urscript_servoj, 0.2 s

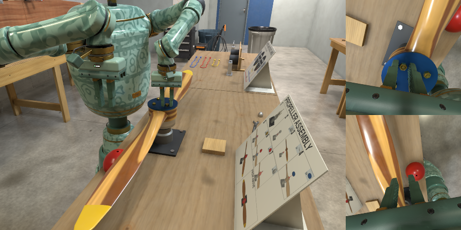R joints 99 75 -79 113 -130 131 61, 389 -379 1167, 0 0 -100, -93 -36 0, 21. L joints 116 -7 -117 91 -86 73 6, 378 -80 1055, 0 0 -100, -87 -50 0, 21. Torso joints 409. Base. Camera 885 -787 1433, -50 74 -44, 83 56 0
servoj([1.7221, 1.3009, -1.3770, 1.9777, -2.2714, 2.2787, 1.0694]) # right
rq_move(206) # right
servoj([2.0171, -0.1243, -2.0494, 1.5851, -1.5038, 1.2676, 0.1076]) # left
rq_move(206) # left
set_torso([0.409])
set_base([0.000, 0.000, 0.0000])

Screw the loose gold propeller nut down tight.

servoj([2.0219, -0.1275, -2.0561, 1.5840, -1.4930, 1.2588, 0.6482]) # left
set_base([0.000, 0.000, -0.0003])
